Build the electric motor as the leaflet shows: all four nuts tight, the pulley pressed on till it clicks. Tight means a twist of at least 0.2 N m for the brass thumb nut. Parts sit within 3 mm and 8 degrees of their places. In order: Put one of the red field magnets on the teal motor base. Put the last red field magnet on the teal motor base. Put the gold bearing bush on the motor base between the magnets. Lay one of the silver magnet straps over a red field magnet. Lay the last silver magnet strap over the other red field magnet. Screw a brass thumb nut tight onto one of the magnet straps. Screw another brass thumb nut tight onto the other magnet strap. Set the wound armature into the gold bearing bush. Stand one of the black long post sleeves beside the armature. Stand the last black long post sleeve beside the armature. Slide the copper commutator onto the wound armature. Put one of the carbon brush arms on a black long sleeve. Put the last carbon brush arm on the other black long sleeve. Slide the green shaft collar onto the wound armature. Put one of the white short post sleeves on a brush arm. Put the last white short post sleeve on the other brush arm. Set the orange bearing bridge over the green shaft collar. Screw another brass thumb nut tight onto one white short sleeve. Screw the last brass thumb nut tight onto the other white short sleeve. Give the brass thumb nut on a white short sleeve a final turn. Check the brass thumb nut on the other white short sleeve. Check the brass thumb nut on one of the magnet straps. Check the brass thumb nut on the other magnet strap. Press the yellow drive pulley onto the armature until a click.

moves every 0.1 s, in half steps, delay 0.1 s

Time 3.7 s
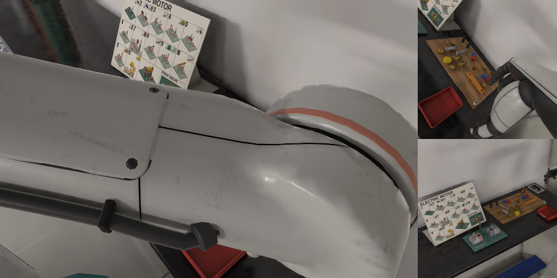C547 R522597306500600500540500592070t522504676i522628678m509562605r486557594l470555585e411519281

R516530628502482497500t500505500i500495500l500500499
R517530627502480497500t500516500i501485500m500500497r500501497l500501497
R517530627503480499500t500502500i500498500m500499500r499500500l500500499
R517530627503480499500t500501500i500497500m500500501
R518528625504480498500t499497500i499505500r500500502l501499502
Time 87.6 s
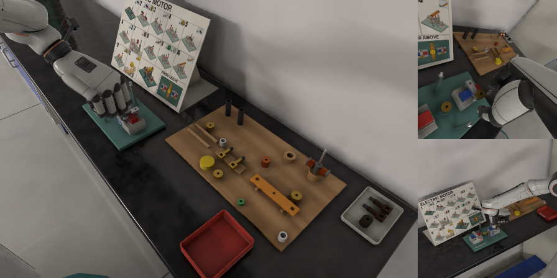C547 R433630397502600500594498467014t522542676i522592678m509562605r486557594l469555585e378516316

R546498503i499500500
R537498531
R524498548t502502500
R503498554t510506500
R484500547t513512499
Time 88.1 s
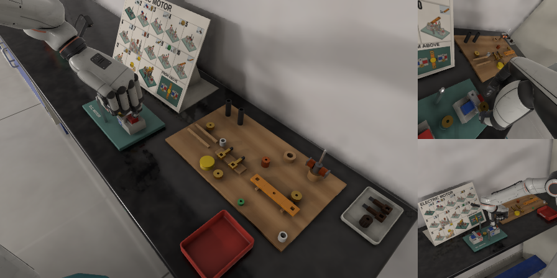C547 R440630402501600499594499467024t515532677i521591678m509562605r486557594l469555585e381517320

R467502519t506510499
R457500489t500502500
R461498464t497499500i500499500
R474498451
R494500442t499498500i501492498
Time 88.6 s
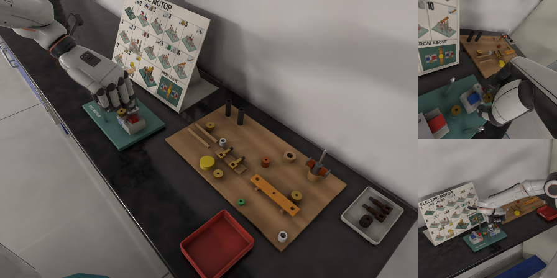C547 R433630403502600499594498467017t522543677i521599680m509562606r486557594l469555585e379518321

R515496455i501490498
R537496479i500496499
R544498505i499500500
R540500530i499502500
R524500548
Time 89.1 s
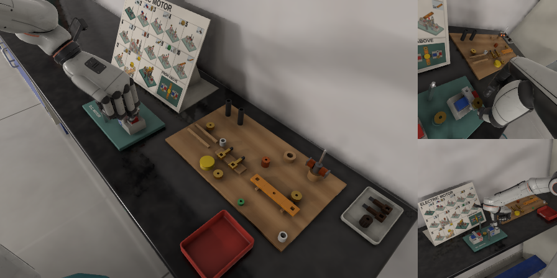C547 R439630397501600499594499467018t516537677i522590678m509562605r486557594l469555585e380515316

R503498554t509507500
R485500545t512513499
R466502516
R456500491t500501500
R460496465t498498500i500499500
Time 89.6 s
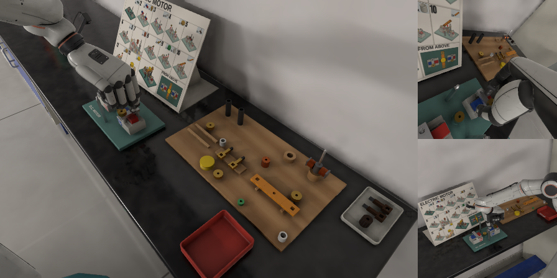C547 R436631406501600499594498467014t524543676i521594678m509562606r486557594l469555585e380519324

R474496451t497498500
R494500442i500492499
R516498453i500489498
R536498478i500496499
R546498503i499500500
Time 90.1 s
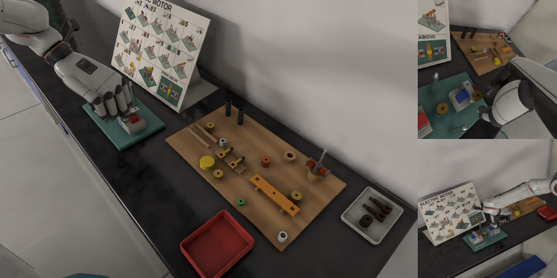C547 R435630395502600500594498467013t521542676i522590678m509562605r486557594l469555585e378515315

R537498531i500502500
R524498548t502502500
R503500554t510506500i500501500
R487500546t512512499
R465500518t506510499
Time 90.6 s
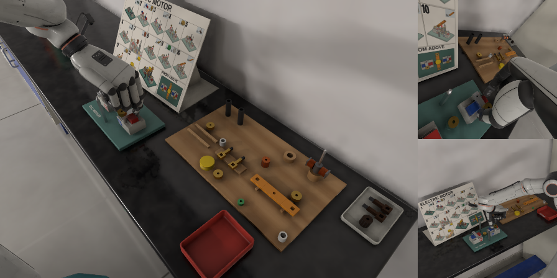C547 R440630405501600499594499467017t521539677i522591678m509562606r486557594l469555585e381518322

R456498491t500502499
R459498464t498499500
R476498449i500496499
R496500443i500491499
R512498451t499499500i500489498
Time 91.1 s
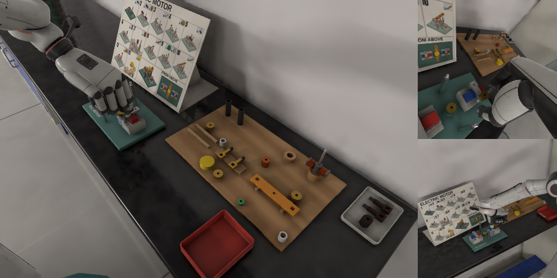C547 R432630399502600499594498467016t522542676i521596679m509562605r486557594l469555585e378516319

R515498472i500496499
Ri499500500
Ri500502500
hold
R503498499i500501500
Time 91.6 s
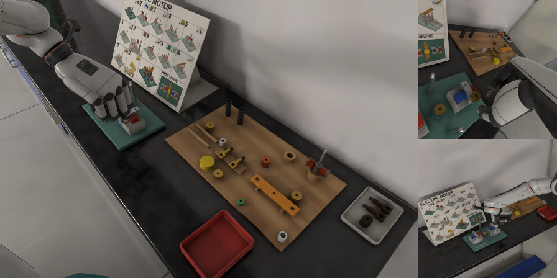C547 R434630395501600499594499467014t521542676i522590678m509562605r486557594l469555585e378515314

R521498504
R539498513
R537498531
R524500548
R505500555t509506500
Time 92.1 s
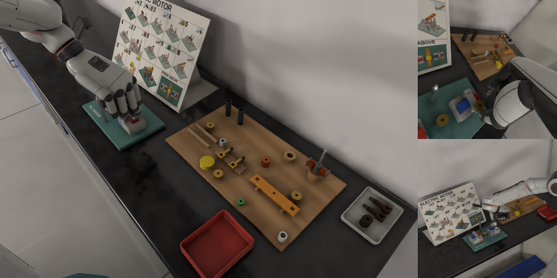C547 R440630399500600499594499467022t511534677i522591678m509562606r486557594l469555585e380516318

R487500546t513512499
R466500516t507509499
R454498490t501501500
R460498465t498499500
R474498451t497498500
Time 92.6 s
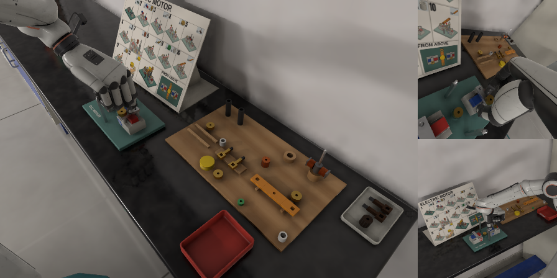C547 R434630405502600499594498467015t524543676i521596679m509562606r486557594l469555585e380519323

R494500442499500502500i500491498
R516498453i500489498
R537498479i500496499
R544498505i499500500
R537498531i500502501
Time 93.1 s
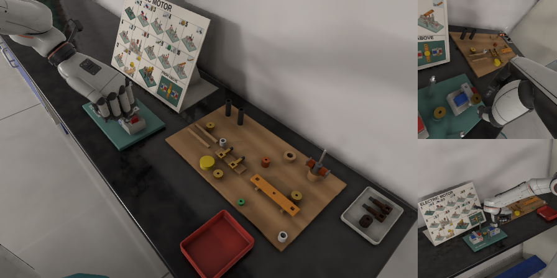C547 R437630396501600499595498468013t521542676i522589677m509562605r486557594l469555585e379515315

R524498548
R505498555t509506500
R487500546t512512500
R465502518t506509499
R453500492t500501500
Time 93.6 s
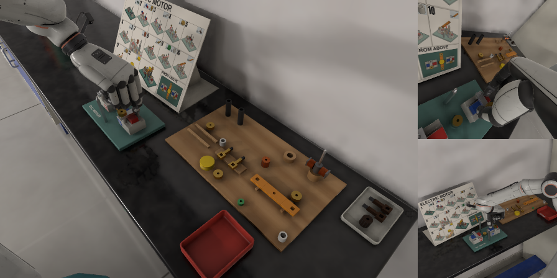C547 R438630407501600498595498467014t523542677i522592678m509562605r486557594l469555585e381519324

R460496465
R476498449t497498500
R494500442i499491498
R516498453t499499500i500489497
R537498479i500496499
